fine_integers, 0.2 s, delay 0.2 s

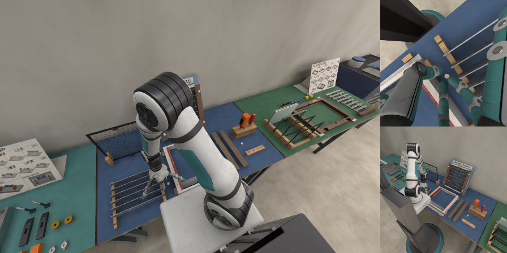R 311 191 108, -27 0 -96, 96 -1 -27, 19, tips 0 -17 146, 113 -37 129, 10 14 147, -10 14 147, -112 -36 129. Base. Camera 12 157 922, 59 -26 -76, -40 -92 0
31062,19079,10840,-20845,-20659,2969,1865,0,-1738,14628,11292,-3679,12908,991,1437,14682,-992,1398,14688,-11227,-3643,12930,0,0,0

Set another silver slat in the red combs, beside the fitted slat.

29225,27266,9717,-21767,-21487,1356,1884,0,-1738,14606,11229,-3679,12886,989,1451,14680,-985,1401,14682,-11252,-3653,12906,0,1,-1
